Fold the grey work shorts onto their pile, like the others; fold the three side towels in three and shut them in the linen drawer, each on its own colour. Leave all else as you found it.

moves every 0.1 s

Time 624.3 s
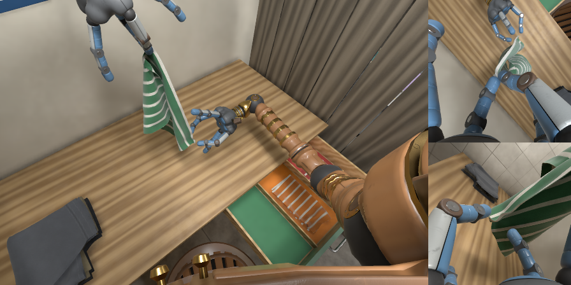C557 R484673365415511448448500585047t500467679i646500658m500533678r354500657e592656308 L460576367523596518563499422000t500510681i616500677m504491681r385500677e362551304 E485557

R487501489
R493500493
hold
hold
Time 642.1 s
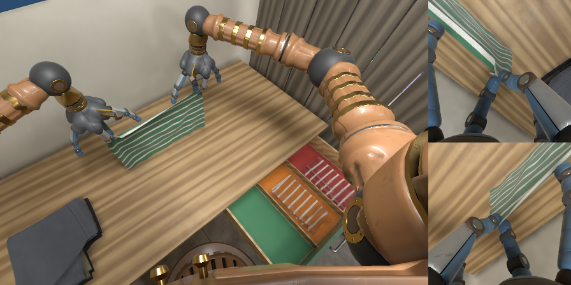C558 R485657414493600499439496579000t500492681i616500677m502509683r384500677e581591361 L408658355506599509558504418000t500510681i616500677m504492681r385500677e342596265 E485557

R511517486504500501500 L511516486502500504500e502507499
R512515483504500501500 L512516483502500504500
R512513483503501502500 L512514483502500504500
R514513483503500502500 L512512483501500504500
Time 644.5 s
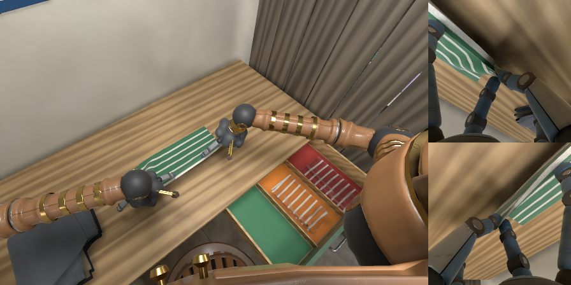C557 R514702377480594526443467575000t500492681i616500677m502508683r384500677e625624322 L437702318480594527556534424000t500509681i616500677m504492681r385500677e354625262 E485557

R513516483503500502500e514506479 L510515483503500502500
R512516483503500502500 L510514484503499502500
R512515485503500502500 L511514485503499502500
R512514485503500502500 L512514484502500502500e511511504
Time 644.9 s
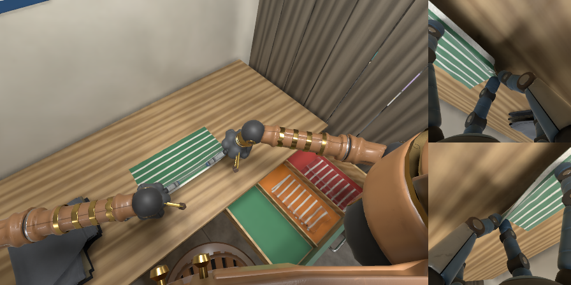C557 R519709371477592530444462573000t500492681i616500677m502508683r384500677e631627311 L441709312477592531556539426000t500509681i616500677m504492681r385500677e358631261 E485557

R513514484503500502500 L511514483502500503500e511511504
R513515483503500502500 L511514483503500503500e512513502
R513514482503500502500 L512515482503500502500e513513501
R512513482503500503500 L512514482503500502500e513513501
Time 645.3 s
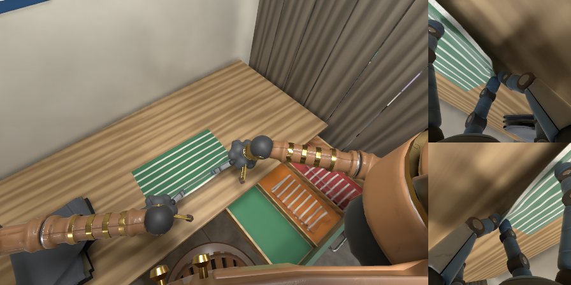C557 R525716364474590535445456571000t500492681i616500677m502508683r384500677e637629300 L446716305473590535554544428000t500509680i616500677m503492681r385500677e364636262 E485557

R509510486502500502500 L510511486503500502500
R506506490501500501500 L506508490
R503502494 L502504495
hold
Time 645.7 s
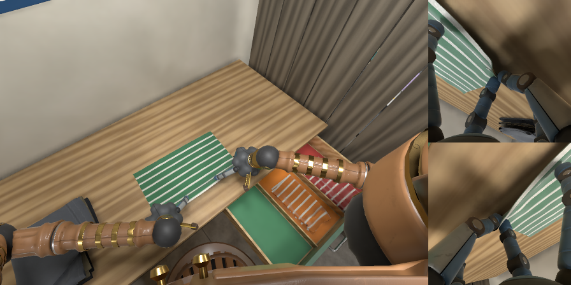C557 R528719359472589537446453570000t500492681i616500677m502508683r384500677e640629293 L449720301472588537553547429000t500509680i616500677m503492681r385500677e367640262 E485557

hold
hold
L500499498
hold
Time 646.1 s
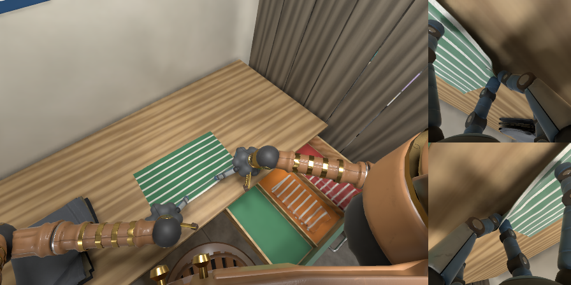C557 R528719359472589537446454570000t500492681i616500677m502508683r384500677e640629293 L449720301472588537553547429000t500509680i616500677m503492681r385500677e367640262 E485557

L499499498
hold
hold
L500500499
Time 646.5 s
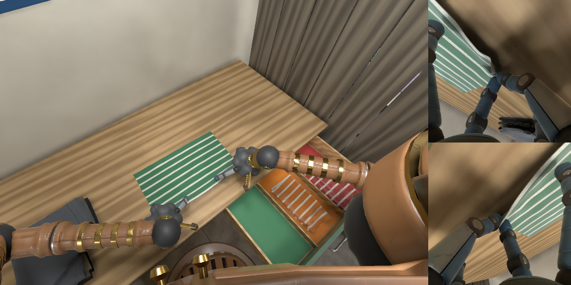C557 R528719359472589537446454570000t500492681i616500677m502508683r384500677e640629293 L449719300472588537553547429000t500506679i616500677m502494680r385500677e367640262 E485557

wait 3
Li502500500r498500499
Li501500500
Li499500500r499500500
Lt500495497i502500499m498508495r497500499
Li509500495r491500496
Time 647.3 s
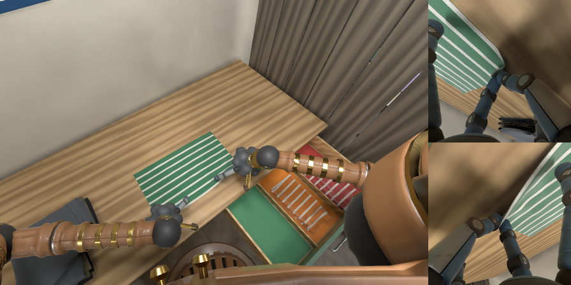C557 R528719359472589537446454570000t500492681i616500677m502508683r384500677e640629293 L449720300472588537553547429000t500507679i618500676m502493680r382500676e367640262 E485557

Lt500494497i512500494r489500494
Li510500494m498510494r490500494
Li506500497
Li504500498m498509495r496500497
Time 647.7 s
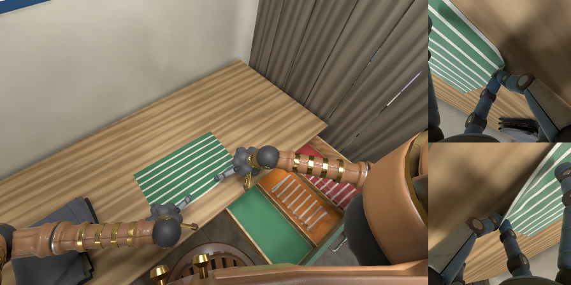C557 R528719359472589537446454570000t500492681i616500677m502508683r384500677e640629293 L449720300472588537553547429000t500507680i630500670m502492680r370500670e367640262 E485557

Lt500495497i504500498m498508495r496500498
Li504500497r496500497
Lm498509495r497500498
Lt500494497i501500499m498510495r499500499
Li498500501m498510494r501500501
Li497500502r503500502
Lt500495497i499500501m498509495r502500501
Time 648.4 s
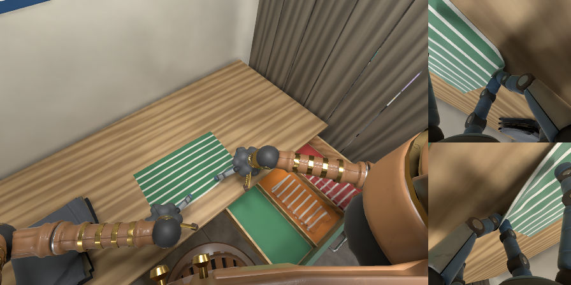C557 R528719359472589537446454570000t500492681i616500677m502508683r384500677e640629293 L449720300472588537553547429000t500507679i632500668m502492680r368500668e367640262 E485557

Li501500500r500500499
Lt500494497m498510495r499500499
Li499500500m498511494r499500500
Li499500500m498510495r501500501
Lt500495497m498508495r500499500
Lt500496498i503500498m498508496r498500498
Li504500497r496500497
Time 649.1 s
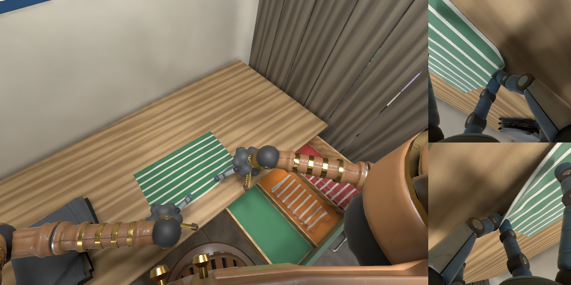C557 R528719359472589537446454570000t500492681i616500677m502508683r384500677e640629293 L449720300472588537553547429000t500507679i633500667m502491680r367500667e367640262 E485557

Lt500495497m498509495r496500498
Lt500496497i503500498m498508495r497500498
Lr498500499
Lt500494497i501500500m498510495r501500500
Lt500491496i494500504m498513493r505500504
Lt500492496i492500505r508500505
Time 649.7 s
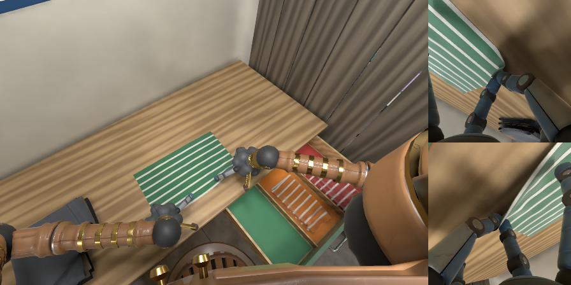C557 R528719359472589537446454570000t500492681i616500677m502508683r384500677e640629293 L449720300472588537553547429000t500506679i636500666m502492680r364500666e367640262 E485557

Lt500495497i494500504m498508495
Lt500496498i501500500m498507496r501500500
Lt500496497i504500497m498508495r495500497
Lt500495497m498509495
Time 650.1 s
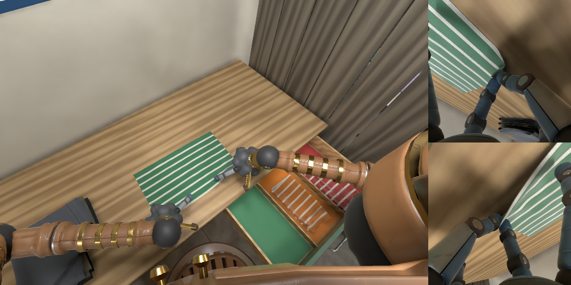C557 R528719359472589537446454570000t500492681i616500677m502508683r384500677e640629293 L449720300472588537553547429000t500507679i633500667m502492680r367500667e367640262 E485557

Lm498510495
Lt500492496i497500502m498513493r504500502
Lt500493496i495500504m499512493r506500504
Lt500494497m499510495r505500503
Lr502500501
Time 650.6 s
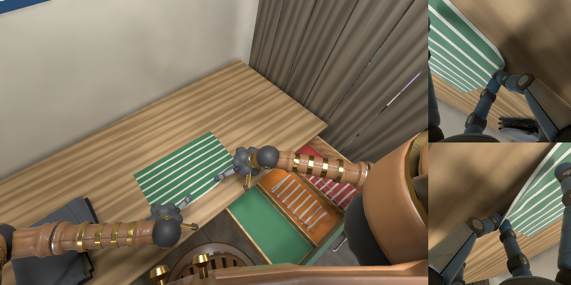C557 R528719359472589537446454570000t500492681i616500677m502508683r384500677e640629293 L449720300472588537553547429000t500507679i630500669m502492680r370500670e367640262 E485557

Li500500499r499500499
Lt500495497i502500498m498509495r497500498
Li504500497m498508495r496500497
Li505500497r495500497
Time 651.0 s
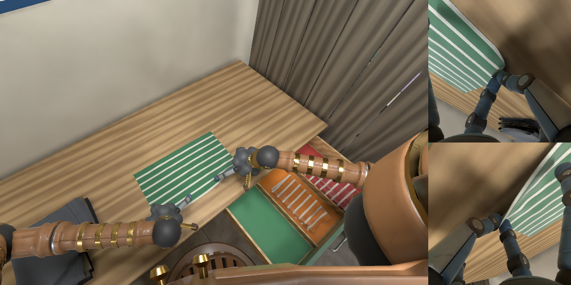C557 R528719359472589537446454570000t500492681i616500677m502508683r384500677e640629293 L449720300472588537553547429000t500507679i632500668m501492680r368500668e367640262 E485557

Lt500494497m499510495r497500498
Li500500501m499510494r500500501
Li498500502r503500502
Lt500495497i498500501m498509495r502500501
